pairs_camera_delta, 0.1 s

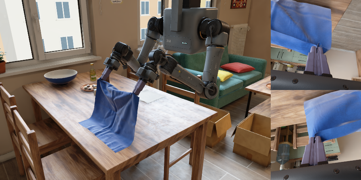R -190 -73 1312, -50 86 -10, 62 28 -73, 2. L 4 10 1088, -50 86 -10, 62 28 -73, 2. Base. Camera 658, -2 -93 -36

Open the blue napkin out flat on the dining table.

R: position x=+32 y=+22 z=+35 rotation rx=+2.1 ry=+0.8 rz=-2.3 grip=-1 | L: position x=+32 y=+22 z=+35 rotation rx=+2.1 ry=+0.5 rz=-2.9 grip=-2
